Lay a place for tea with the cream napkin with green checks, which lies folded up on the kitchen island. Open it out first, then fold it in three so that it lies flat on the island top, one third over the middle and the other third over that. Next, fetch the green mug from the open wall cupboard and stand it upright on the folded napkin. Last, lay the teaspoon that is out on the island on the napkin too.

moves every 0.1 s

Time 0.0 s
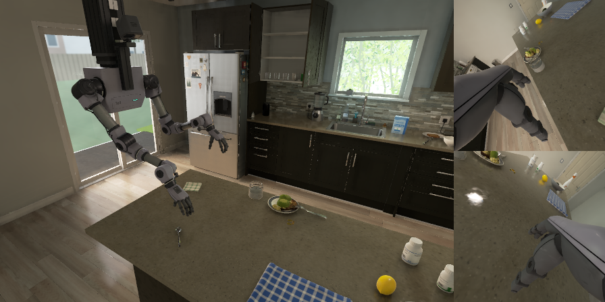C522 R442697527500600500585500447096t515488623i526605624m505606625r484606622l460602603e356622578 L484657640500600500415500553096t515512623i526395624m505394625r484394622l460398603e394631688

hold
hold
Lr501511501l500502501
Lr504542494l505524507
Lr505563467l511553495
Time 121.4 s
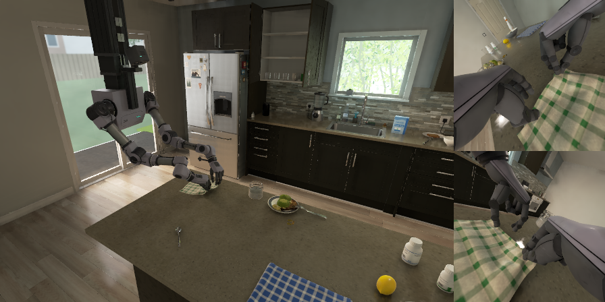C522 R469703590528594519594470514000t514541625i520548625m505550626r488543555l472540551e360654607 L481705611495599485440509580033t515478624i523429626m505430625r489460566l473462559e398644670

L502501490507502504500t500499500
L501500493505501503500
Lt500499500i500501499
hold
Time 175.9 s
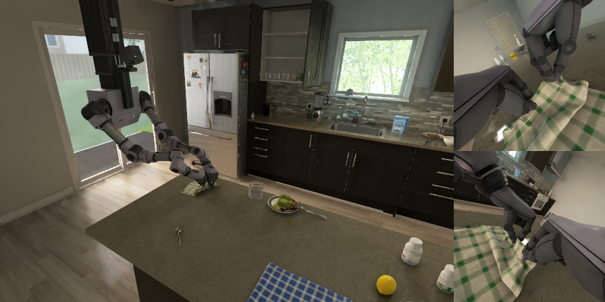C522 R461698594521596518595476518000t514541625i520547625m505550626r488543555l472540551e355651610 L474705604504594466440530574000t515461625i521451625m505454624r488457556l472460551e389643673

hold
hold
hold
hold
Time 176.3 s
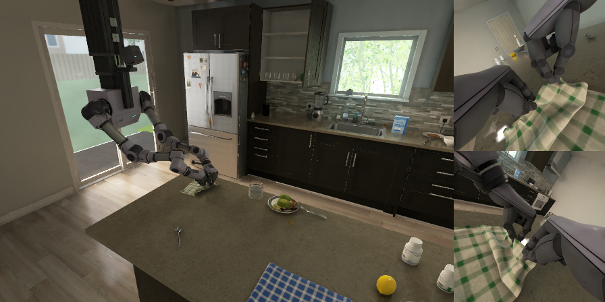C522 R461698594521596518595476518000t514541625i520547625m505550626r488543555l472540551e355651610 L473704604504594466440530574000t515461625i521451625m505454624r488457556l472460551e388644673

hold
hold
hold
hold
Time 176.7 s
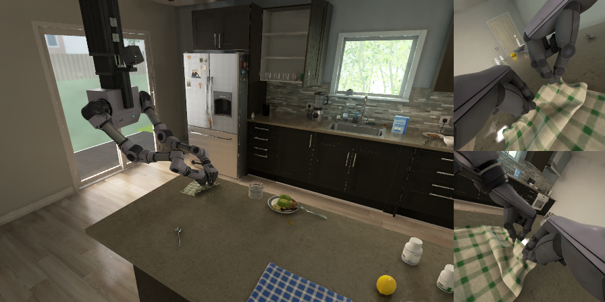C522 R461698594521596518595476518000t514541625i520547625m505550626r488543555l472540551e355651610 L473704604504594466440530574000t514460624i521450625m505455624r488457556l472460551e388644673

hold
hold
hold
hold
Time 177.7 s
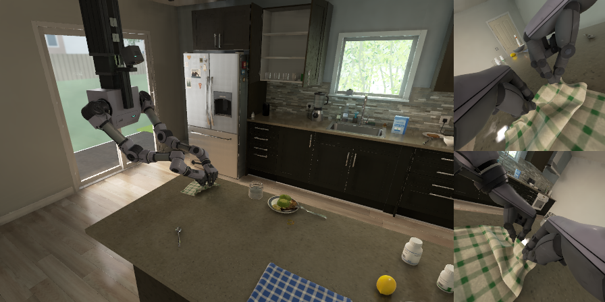C522 R461698594521596518595476518000t514541625i520547625m505550626r488543555l472540551e355651610 L473704604504594466440530574000t514461624i521450625m505455624r488457556l472460551e389644673

hold
hold
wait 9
R501501499
R503504496501501498500 L501500500499500499500
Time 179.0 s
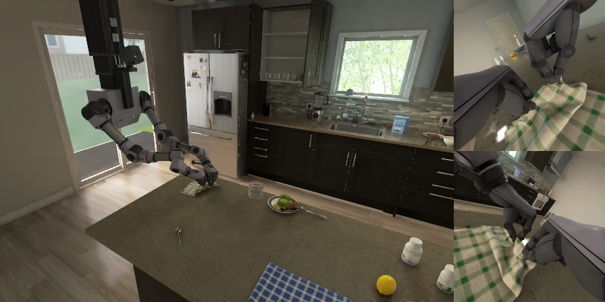C522 R461698594521596518595476518000t514541625i520547625m505550626r488543555l472540551e355651610 L473704604504594466440530574000t514461624i521450625m505455624r488457556l472460551e389644673

R506508492502501497500 L501501501
R507510490503501496500 L500501502499500499500
R508510489503502495500 L500501501498500499500
R507510490502502496500 L500501501
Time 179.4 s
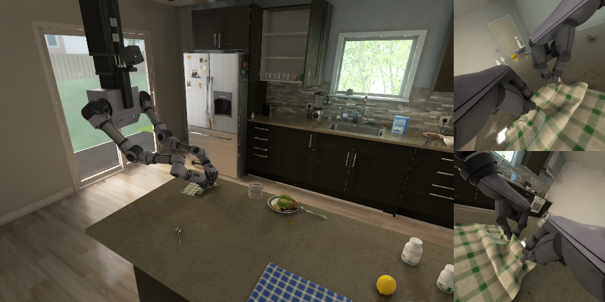C522 R465701590527594521594470515000t514541625i520547625m505550626r488543555l472540551e356650605 L474705604506593464441533574000t514461624i521450625m505455624r488457556l472460551e388644674

R506510490502502496500 L500502502499499499500
R504505493
hold
hold
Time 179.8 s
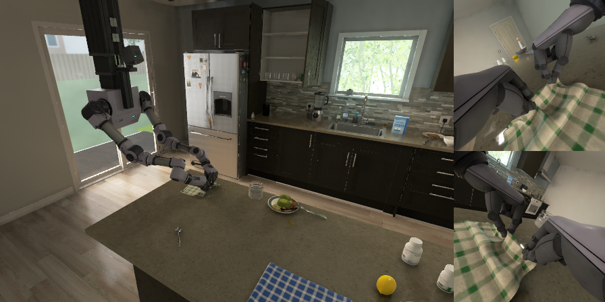C522 R466704588530593523593466513000t514541625i520547625m505550626r488543555l472540551e357649602 L473705605507593463440534573000t514461624i521450625m505455624r488457556l472460551e387645674

hold
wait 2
B503500500
B512500500
B524500500
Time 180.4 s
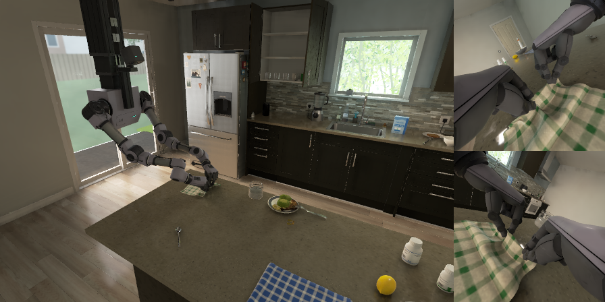C522 R467704587530593523593466513000t514541625i520547625m505550626r488543555l472540551e359649601 L475706604507593463440534573000t514461624i521450625m505455624r488457556l472460551e389645673

B529500500
B522500501
R499501500
hold
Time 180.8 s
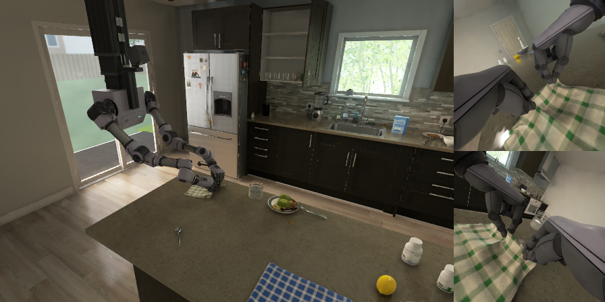C522 R478703584530593523593466513000t514541625i520547625m505550626r488543555l472540551e368648598 L485705601507593463440534573000t514461624i521450625m505455624r488457556l472460551e398645670

hold
hold
hold
hold
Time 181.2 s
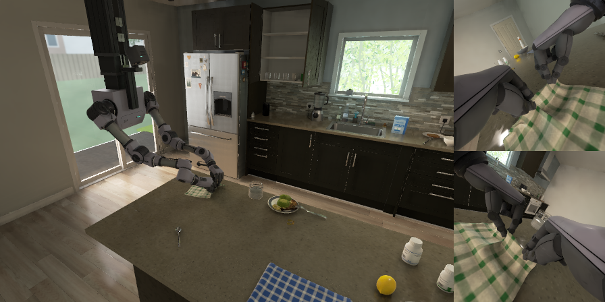C522 R476704584530593523593466513000t514541625i520547625m505550626r488543555l472540551e367648598 L483705601507593463440534573000t514461624i521450625m505455624r488457556l472460551e397645670

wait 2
R500500500 L500500500
hold
R500501500 L500501500
R500505500e500505500 L500505500e500505500
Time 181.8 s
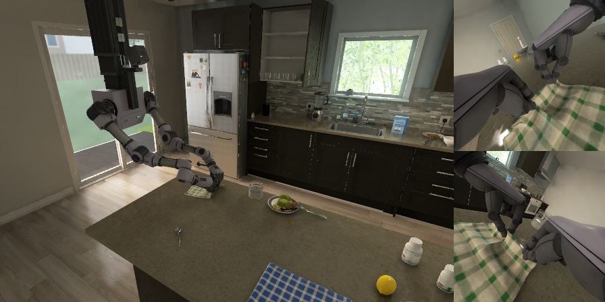C522 R476704584530593523593466513000t514541625i520547625m505550626r488543555l472540551e367649598 L483705601507593463440534573000t514461624i521450625m505455624r488457556l472460551e397645670

R500510500e500511500 L500510500e500512500
R500511500e500513500 L500512501e499513500
R500507500
hold
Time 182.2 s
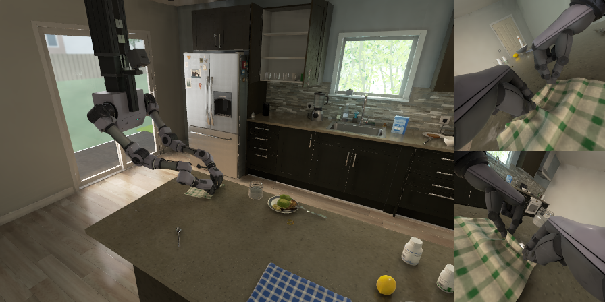C522 R476708584530593523593466513000t514541625i520547625m505550626r488543555l472540551e367653598 L483709601507593463440534573000t514461624i521450625m505455624r488457556l472460551e397649670

hold
hold
R498497500502501493500 L498497501493500496500
R497494501503502485500 L497494502487499492500
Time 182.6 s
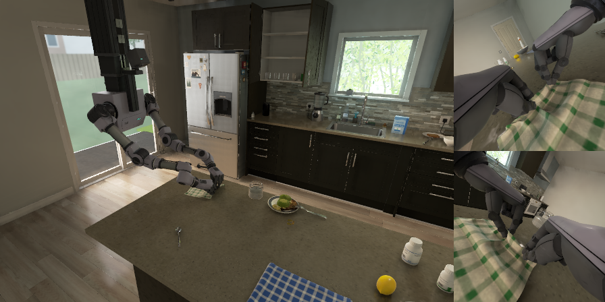C522 R477707584534591523592462512000t514541625i520547625m505550626r488543555l472540551e366654598 L484708601509591459441538571000t514461624i521450625m505455624r488457556l472460551e396650671

R495495502504503482500 L494494504484499491500
R496494502504503483500 L496493504485499492500
R499495501502502489500 L499494502490500495500
L500498501496500498500
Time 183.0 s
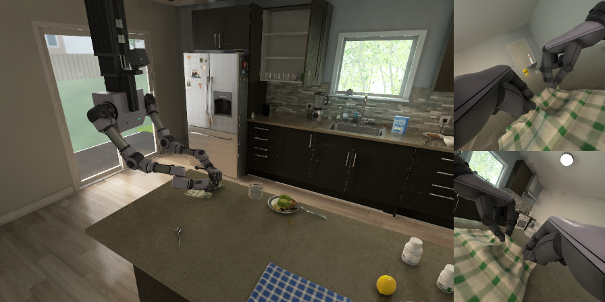C522 R476705585554580525582443507000t514541625i520547625m505550626r488543555l472540551e358659598 L482705602519580443446557562000t514461624i521450625m505455624r488457556l472460551e392657677

hold
hold
hold
hold
B499500500
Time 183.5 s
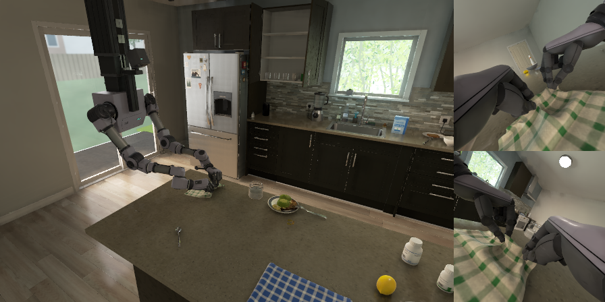C522 R476704585554580525581442507000t514541625i520547625m505550626r488543555l472540551e358659598 L482705602520579443446558561000t514461624i521450625m505455624r488457556l472460551e391657677

B491500500
B479499500
B472499500
B476499500
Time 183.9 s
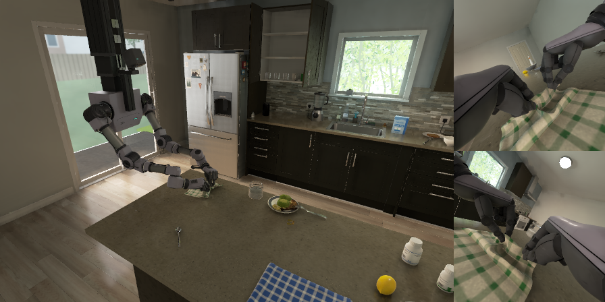C522 R467705588554580526582443507000t514541625i520547625m505550626r488543555l472540551e351659600 L473706605519580443446557561000t514461624i521450625m505455624r488457556l472460551e385657680

B489500500
hold
hold
hold
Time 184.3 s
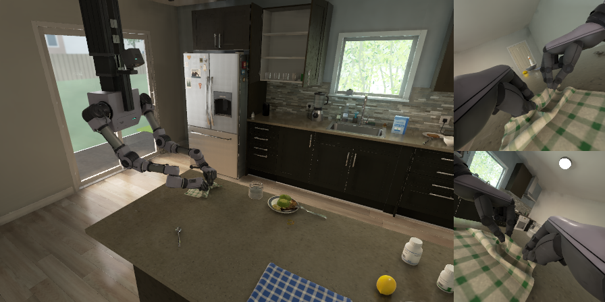C522 R467704588555580525581442507000t514541625i520547625m505550626r488543555l472540551e349659601 L473705605520579443446558561000t514461624i521450625m505455624r488457556l472460551e382657681

hold
hold
hold
hold
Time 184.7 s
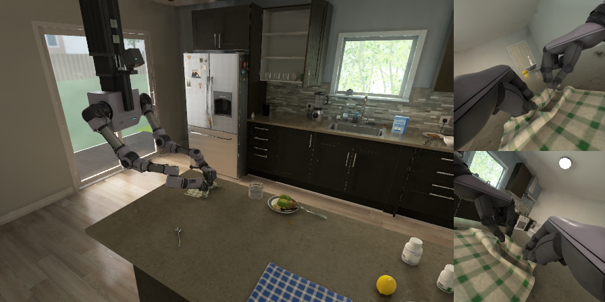C522 R467704588554580526581442507000t514541625i520547625m505550626r488543555l472540551e349659601 L473705605520579443446558561000t514461624i521450625m505455624r488457556l472460551e382657681

hold
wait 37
R500499500500500501500 L500500500501500501500
R502497500499499505500 L501497499504501504500
R504494500498498509500 L502494498507503508500
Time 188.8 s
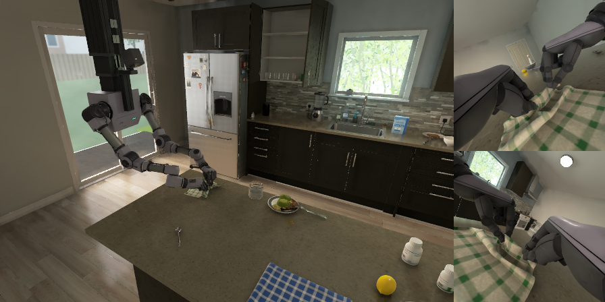C522 R466704588552582526583445508000t514541625i520547625m505550626r488543555l472540551e349659602 L473705605517581444445555563000t514461624i521450625m505455624r488457556l472460551e382656680

R505492499498498510500 L504493498509503510500
R503493499498499510500 L504494499509503510500
R501496499498499507500 L501497500506502507500
hold
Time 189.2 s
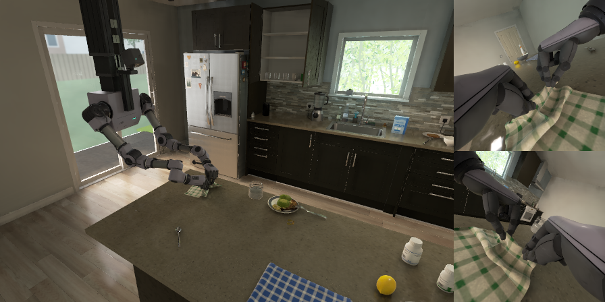C522 R468702588540588524589456511000t514541625i520547625m505550626r488543555l472540551e354656603 L474703605504588453441540570000t514461624i521450625m505455625r488457556l472460551e387651677

R500500500
hold
hold
hold
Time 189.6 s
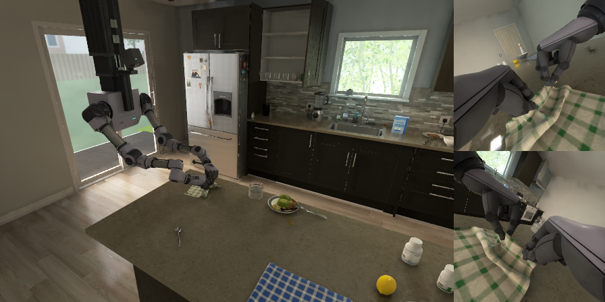C522 R468702588540589524590457511000t514541625i520547625m505550626r488543555l472540551e354656603 L473703605504589454441539571000t514461624i521450625m505455625r488457556l472460551e387651677

L500500500
R500500501
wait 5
B501500500
B508500500
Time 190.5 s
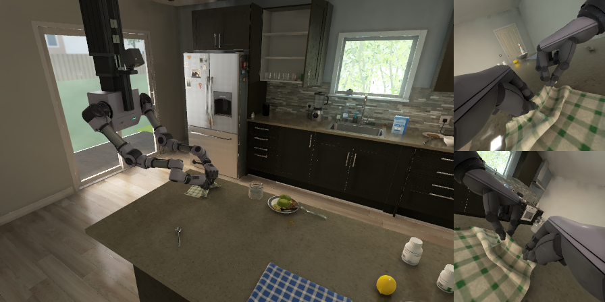C522 R468702588540589524590457511000t514541625i520547625m505550626r488543555l472540551e354656603 L474703605504589454441539571000t514461624i521450625m505455625r488457556l472460551e387651677

B517500500
B521500500
B514500500
hold
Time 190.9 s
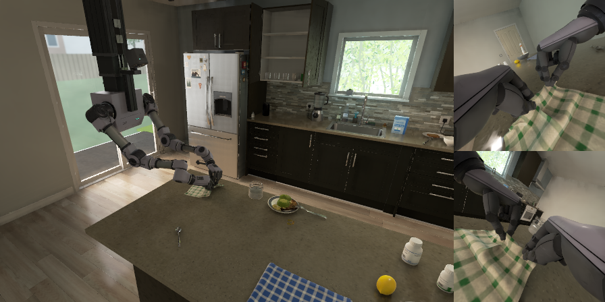C522 R475701585540588524589457511000t514541625i520547625m505550626r488543555l472540551e361656600 L481702602504588454441540571000t514461624i521450625m505455625r488457556l472460551e394651674

hold
hold
hold
hold
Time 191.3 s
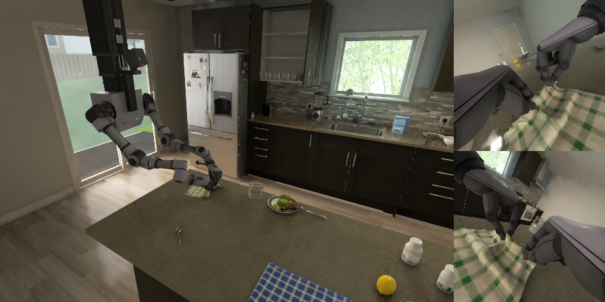C522 R474702586540589524589457511000t514541625i520547625m505550626r488543555l472540551e360656600 L480703602504589454441539571000t514461624i521450625m505455625r488457556l472460551e394651674

hold
hold
hold
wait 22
Rt505530486i499488494m500486491r500500501
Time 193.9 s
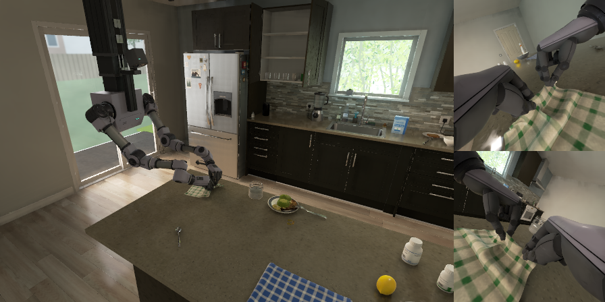C522 R474702586540589524590457511000t514541625i520547625m505550626r488543555l472540551e360656600 L480703602504589454441539571000t514461624i521450625m505455625r488457556l472460551e394651674

Rt503513494i500500499m500498496r500499504l500499503
R499500500t501491499i502517502m500514500r500499505l501497506
Rt501482500i502521501m500518500r500497507l500499505
Rt501479501i502520500m500518500r500498507l500499505
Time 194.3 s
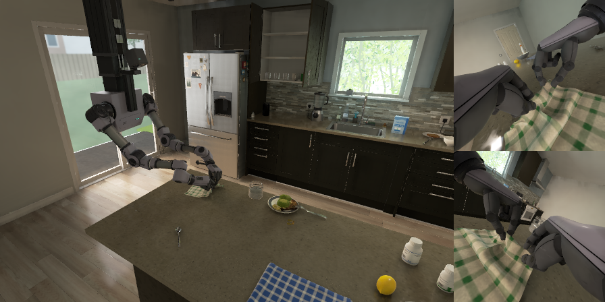C522 R474702586540589524590457511019t515530624i522565626m505565626r489540562l473538556e360656600 L480703602504589454441539571000t514461624i521450625m505455625r488457556l472460551e394651674

Rt500488500i501510499m500510499l500500504
Rm500503500
Rl500500501
Ri500499500m500499500
R500499500
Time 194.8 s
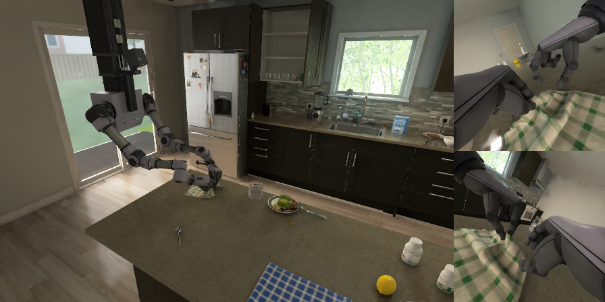C522 R474702586540589524590457511033t515523624i523571625m505571625r489540566l473538560e360656600 L480703602504589454441539571000t514461624i521450625m505455625r488457556l472460551e394651674

R499499500
hold
R499500501
R499500500
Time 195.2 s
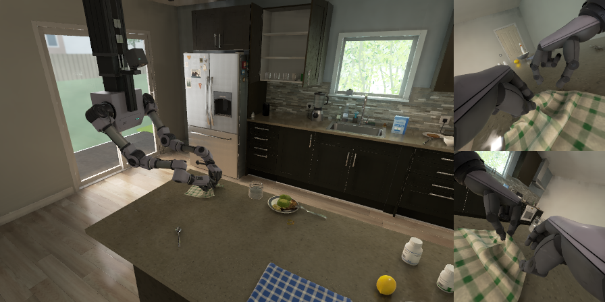C522 R473701586540589524589457511032t515523624i523570625m505570625r489540566l473538560e360656601 L480703602504589454441539571000t514461624i521450625m505455625r488457556l472460551e394651674

R499500500
R498500500
hold
hold
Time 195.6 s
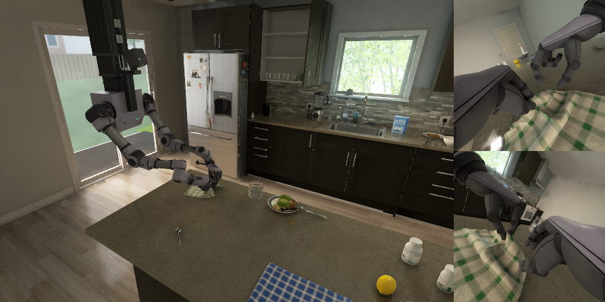C522 R473701586540589524590457511032t515523624i523570625m505570625r489540566l473538560e359657601 L480703602504589454441539571000t514461624i521450625m505455625r488457556l472460551e394651674

hold
R502499501500502504500t500498500i500503500m500502500 L499500501499499498500
R503499502500503508500t500495500i501506500m500506500 L498500502497498497500
R504500504500505511500t500493500i501507500m500507500 L497500502496498495500
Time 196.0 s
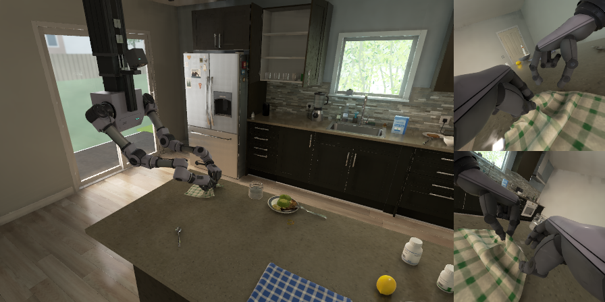C522 R473701586534591523593464508039t515520624i523574625m505574625r489540566l473538560e361655602 L479703603507587451441543568000t514461624i521450625m505455625r488457556l472460551e392653675

R505500505499506514500 L497500502495497494500
R506499505499506515500 L496500502494497494500
R506499504499506514500 L496500503495497494500
R505500503499505512500 L497500503496497494500
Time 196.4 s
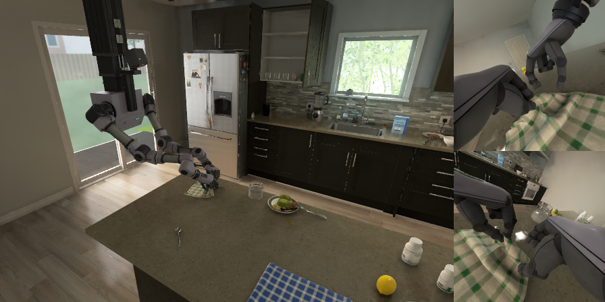C522 R475701588516597520599484500047t515516624i523578625m505578625r489540566l473538560e368649605 L478702604518582446443553562000t514461624i521450625m505455624r488457556l472460551e386657677

R503500503499504509500 L498500501496498496500
L499500501
hold
hold
hold
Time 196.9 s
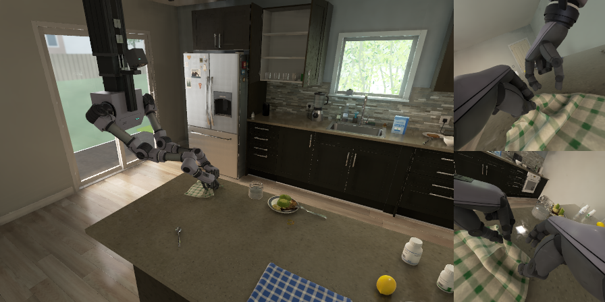C522 R475701589511598519599489497047t515516624i523578625m505578625r489540566l473538560e371646606 L478702604520580444443556560000t514461624i521450625m505455624r488457556l472460551e384659678

hold
R499506501
R499512502
R498514502
